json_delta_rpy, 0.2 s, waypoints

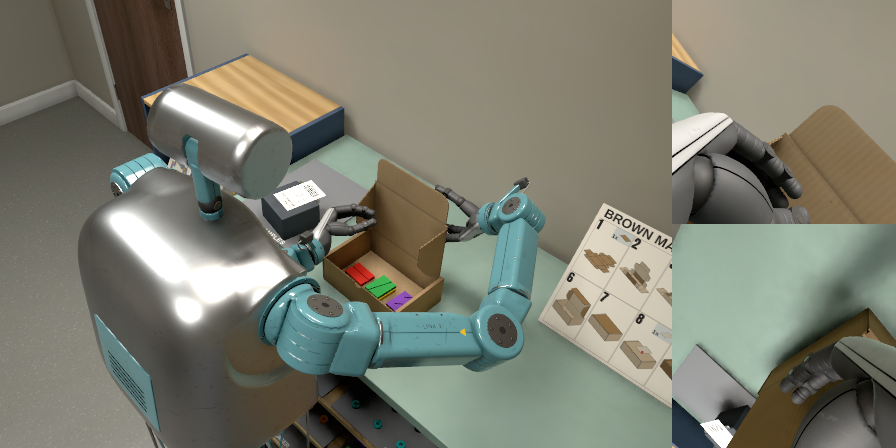R 560 -73 233, -5 100 0, 1 0 -100, 82, tips 15 -2 124, 21 95 125, 4 95 126. L 447 23 208, 80 -59 4, -59 -81 -2, 7, tips 15 -37 123, 21 -59 124, 4 -59 125. Base. Camera -326 -693 1146, 51 54 -67, 73 -69 0

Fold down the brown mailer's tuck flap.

{"right": {"position": {"x": 0.2, "y": -0.5, "z": 0.1}, "rotation": {"roll": 0.0, "pitch": -0.1, "yaw": 0.0}, "thumb": {"thumb_x": -0.1, "thumb_y": -0.1, "thumb_z": 0.1}, "index": {"index_x": 0.0, "index_y": 0.5, "index_z": 0.0}, "middle": {"middle_x": 0.0, "middle_y": 0.2, "middle_z": 0.0}}, "left": {"position": {"x": 14.1, "y": -39.4, "z": 1.0}, "rotation": {"roll": -0.8, "pitch": 0.3, "yaw": 2.6}, "grip": 0.12, "thumb": {"thumb_x": 0.1, "thumb_y": 3.0, "thumb_z": 1.0}, "index": {"index_x": 0.4, "index_y": -1.1, "index_z": 0.6}, "middle": {"middle_x": -0.1, "middle_y": -1.4, "middle_z": 0.8}}, "base": {"forward": -0.1, "left": 0.0, "turn_left": 0.0}}
